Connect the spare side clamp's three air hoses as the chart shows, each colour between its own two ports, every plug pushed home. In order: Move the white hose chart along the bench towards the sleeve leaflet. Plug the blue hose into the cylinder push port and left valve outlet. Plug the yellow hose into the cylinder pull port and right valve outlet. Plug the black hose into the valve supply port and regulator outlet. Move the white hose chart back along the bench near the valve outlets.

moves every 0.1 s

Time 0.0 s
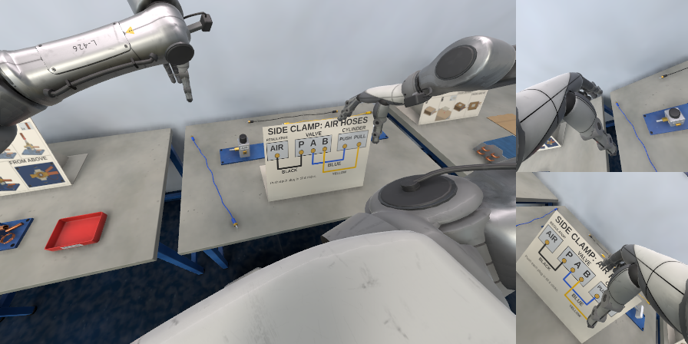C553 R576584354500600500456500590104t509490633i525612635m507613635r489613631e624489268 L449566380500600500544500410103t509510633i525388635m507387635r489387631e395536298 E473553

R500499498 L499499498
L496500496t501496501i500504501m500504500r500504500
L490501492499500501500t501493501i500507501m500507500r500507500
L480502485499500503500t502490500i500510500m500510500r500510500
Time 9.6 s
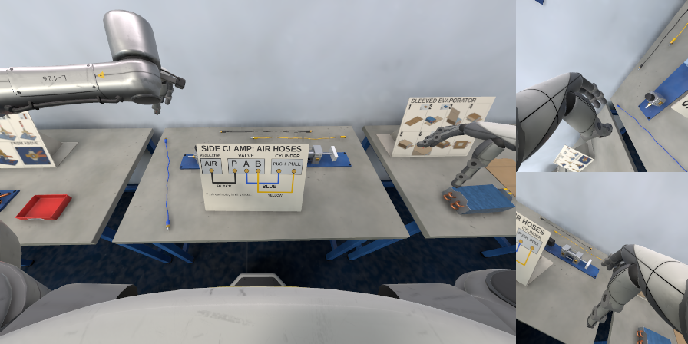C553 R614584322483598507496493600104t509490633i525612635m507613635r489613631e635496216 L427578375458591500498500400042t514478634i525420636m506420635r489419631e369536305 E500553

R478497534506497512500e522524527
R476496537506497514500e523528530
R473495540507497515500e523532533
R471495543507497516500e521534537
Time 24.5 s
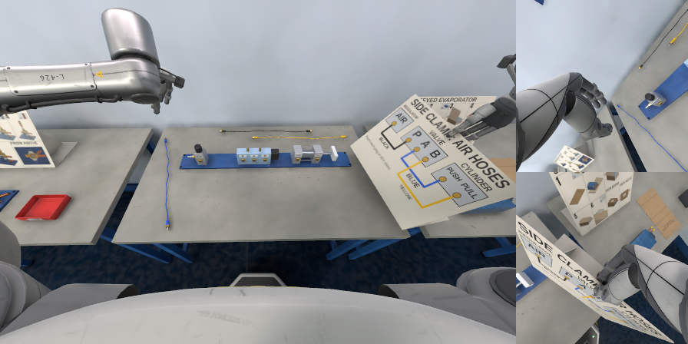C553 R661597357441580492577559524000t517540633i524554635m508553634r489551631e652541265 L426577375458591500498500400042t514478634i525420636m506420635r489419631e369536304 E500553

R518514494500512499500t499539478
R513515495500507500500t499539478
R508517497t499539478
R505518498t499539478
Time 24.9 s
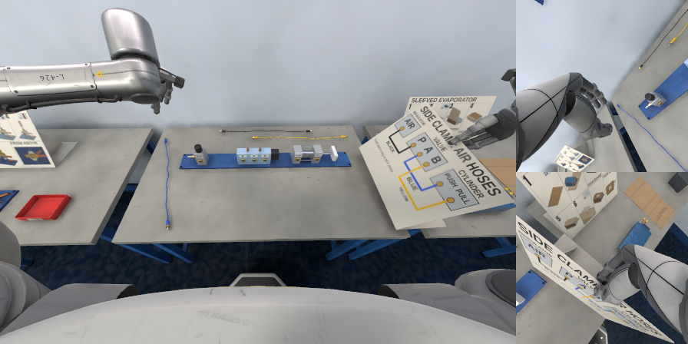C553 R668604356441580500579559515000t517540633i524554635m508553634r489551631e652543264 L426577375458591500498500400042t514478634i525420636m506420635r489419631e369536304 E500553

R502520498t499539478
R500520498t499539478
R499518498500500499500t499539478
R498514498500500498500t499539478i494475485e499505503
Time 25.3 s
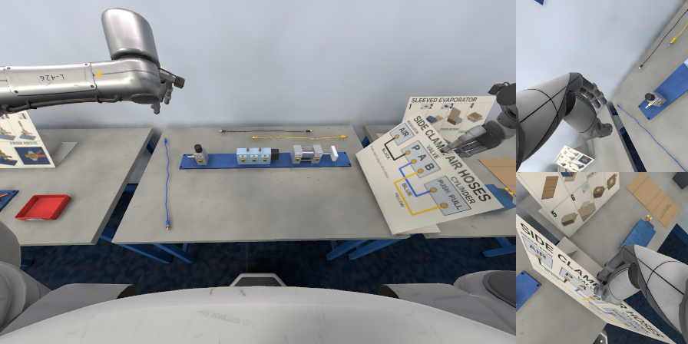C553 R669614356441581499580558515000t517540633i524554635m508553634r489550631e652547265 L426577375458591500498500400042t514478634i525420636m506420635r489419631e369536304 E500553

R498511499501500497500t499539479m498493497e499502501
R498508499501500495500t499539479r500497499
R497505498501500496500t499539479
R498505498500500498500t499539478m500493496
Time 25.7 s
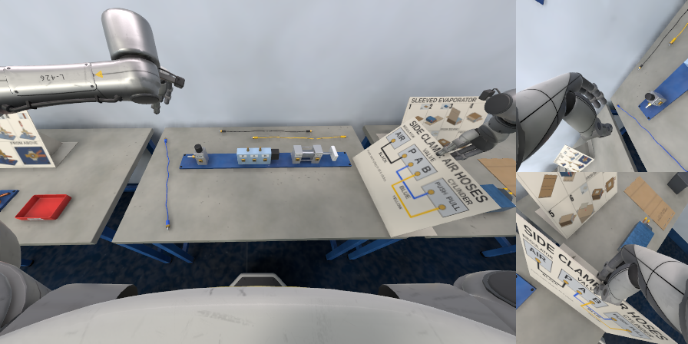C553 R670617356446584500583554516000t517540633i524554635m506552634r489550631e653547265 L427577375458591501499500400042t514478634i525420636m506420635r489419631e369536305 E500553

Rt499539479m500492496
Rt499539478
Rt499539478m499494497
Rt499539478
Rt499539478r500498499
R500499499t499539478
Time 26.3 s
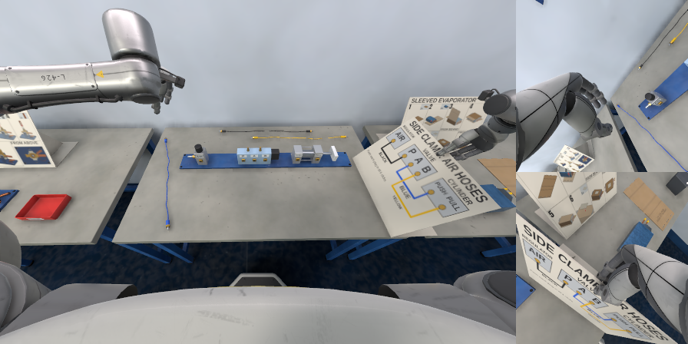C553 R670617356446584500583553515000t517540633i524553634m507552634r489550631e653547265 L427577375458591501498500400042t514478634i525420636m506420635r489419631e370536305 E500553

Rt499539478
Rt499539479
Rt499539479
R499498499500500500500t499539479
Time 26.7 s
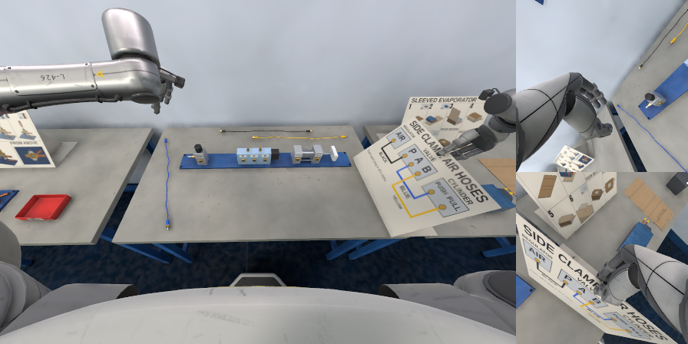C553 R670617356446584499583553515000t517540633i524553634m507552634r489550631e653547265 L427577375458591501498500400042t514478634i525420636m506420635r489419631e369536305 E500553

Rt499539479m499494497
Rt499539479
Rt499539479
Rt499539479
R499498499500500500500t499539479
Rt499539479r500497498
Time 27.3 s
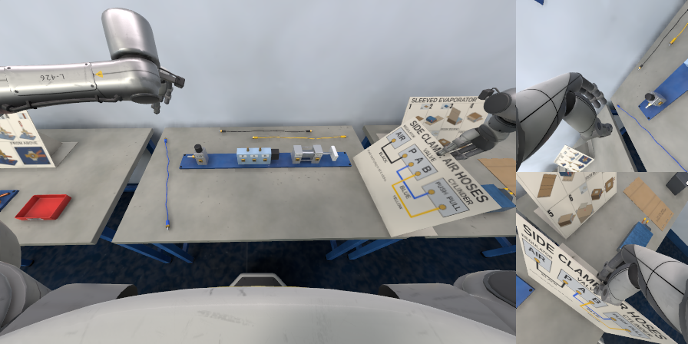C553 R670617356446584499583553515000t517540633i524554634m507552634r489550631e652547265 L427577375458591500498500400042t514478634i525420636m506420635r489419631e369536305 E500553

Rt499539479
Rt499539479
R498499498t498526489i496483491m499496498r500498499
R498502498501500500500t499507498i499496498m500499499r500499500
R498505497t500499500i500501500m500501500r500501500
R498505497501500500500
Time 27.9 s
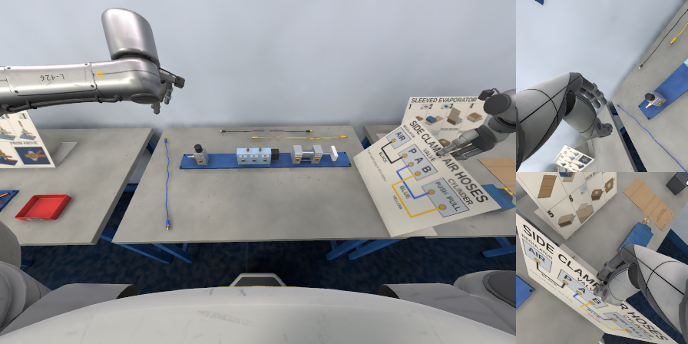C553 R670617356446584500583553515000t517538633i525554634m507553634r489551631e653547265 L427577375458591501499500400042t514478634i525420636m506420635r489419631e369536305 E500553

Rt500500499i500501500m500501500r500502500
Ri500501500m500502500r500502500
Rt500499499i500504500m500504500r500504500
Rt499495500i500510500m500511500r500509500
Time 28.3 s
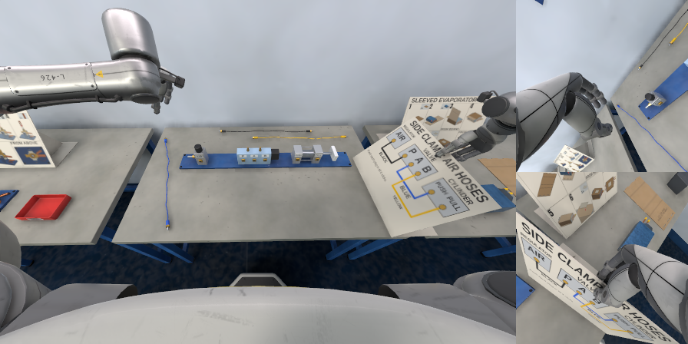C553 R669618356446584500583553515004t516535633i525556634m507555634r489553631e653547264 L427577375458591500498500400042t514478634i525420636m506420635r489419631e369536305 E500553

Rt498490501i500513501m500515501r500515501
Rt498487501i500514501m500516501r500517500
Rt498491501i500512501m500512501r500511500
R498498499t499497500r500509500
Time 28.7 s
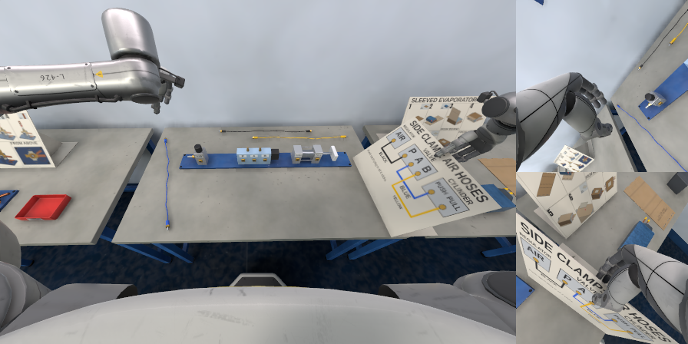C553 R669618356446584500583553515033t514523634i525572635m507573635r489571631e652547264 L427577375458591500498500400042t514478634i525420636m506420635r489419631e369536305 E500553

Rt500501500
Rt500503500r500504500
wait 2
R499498499
hold
